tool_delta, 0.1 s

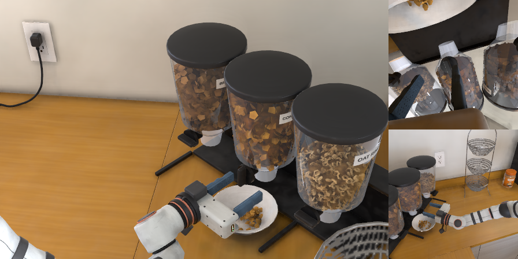R 31 934 1018, 74 0 67, -67 0 74, 72. Camera 1076, -3 62 79, 100 5 0

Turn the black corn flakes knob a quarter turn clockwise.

R499500475500500500511
